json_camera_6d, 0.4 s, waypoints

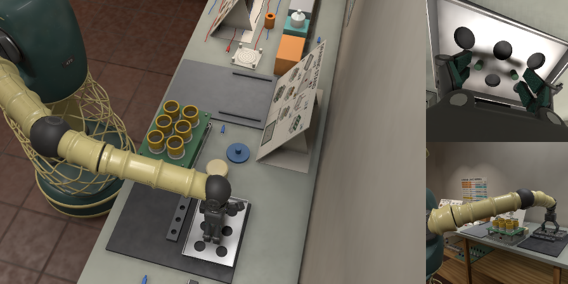R 10 268 1410, 1 58 82, -25 79 -56, 99. Camera 1354, -1 -58 -82
{"arm": {"position": [0.010, 0.268, 1.410], "rotation": [0.969, 0.197, -0.148, -0.246, 0.792, -0.558], "gripper": 0.099}}

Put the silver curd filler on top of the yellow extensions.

{"arm": {"position": [0.010, 0.274, 1.417], "rotation": [0.967, 0.204, -0.156, -0.256, 0.788, -0.560], "gripper": 0.099}}
